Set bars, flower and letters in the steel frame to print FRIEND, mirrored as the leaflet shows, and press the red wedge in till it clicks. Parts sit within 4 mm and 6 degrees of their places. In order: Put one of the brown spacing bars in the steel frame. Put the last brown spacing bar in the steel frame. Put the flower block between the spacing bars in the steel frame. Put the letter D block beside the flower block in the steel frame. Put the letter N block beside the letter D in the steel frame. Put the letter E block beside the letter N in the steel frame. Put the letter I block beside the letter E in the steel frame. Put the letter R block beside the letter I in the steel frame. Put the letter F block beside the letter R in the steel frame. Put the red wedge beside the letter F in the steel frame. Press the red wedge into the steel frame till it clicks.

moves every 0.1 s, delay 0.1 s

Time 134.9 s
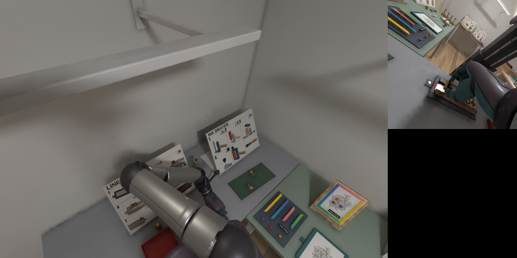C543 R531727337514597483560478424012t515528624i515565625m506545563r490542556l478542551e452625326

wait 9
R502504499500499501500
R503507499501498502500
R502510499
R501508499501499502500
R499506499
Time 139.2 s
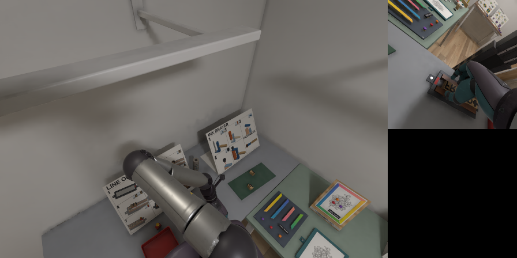C543 R531729335498600502563502423022t515521624i515573625m506543573r490540564l479539559e455612330

R491452498500492500500r500500502
R483451497500486500500
R473454495500479500500
R463460494500473500500
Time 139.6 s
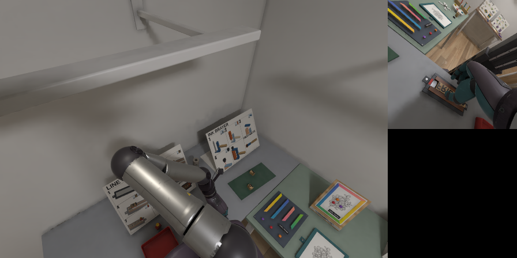C543 R528715335498600502569503428022t515521624i515573625m506543574r490540566l479539560e451602323

R452470493499466499500
R443479492499461499500
R435489491500457499500
R429496491500456500500
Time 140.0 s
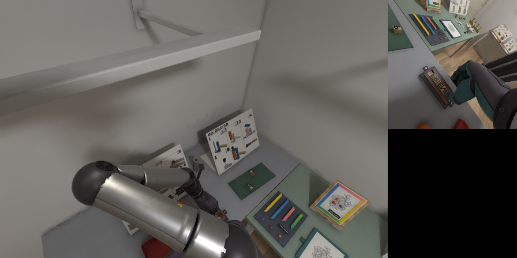C543 R513703333498600500591502458022t515521624i515573625m506543574r490540566l479539560e442590298

R427499490500456500500
R426500490500456500500e503500415
R427501490500456500500e507509416
R429504490501456500500e510515424
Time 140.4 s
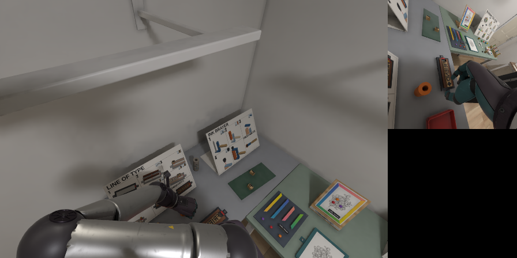C543 R489702330499600499600501508022t515521624i515573625m506543574r490540566l479539560e440587268

R435508490501459500500e511521434
R443513491501462500500e509521450
R455519493500468500500e506521467
R465525495500473500500e502519481
